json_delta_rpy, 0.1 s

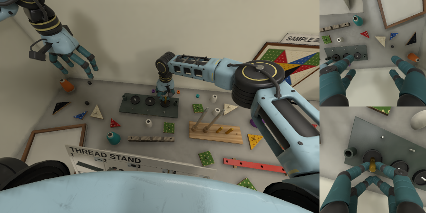R 525 15 65, 0 0 -100, -34 94 0, 7, tips 18 -11 130, 19 11 131, -19 5 130, -19 -5 130. L 434 317 313, 0 -1 -100, 13 99 -1, 80, tips 18 48 131, 19 -48 131, -19 -49 131, -19 48 131. Base. Head 5 59. Camera 121 7 622, 51 4 -86, 9 -100 0

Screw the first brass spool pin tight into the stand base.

{"right": {"position": {"x": 0.6, "y": -1.3, "z": 0.0}, "rotation": {"roll": 0.0, "pitch": 0.0, "yaw": -3.6}, "grip": 0.00, "thumb": {"thumb_x": 0.0, "thumb_y": -0.8, "thumb_z": 1.3}}}
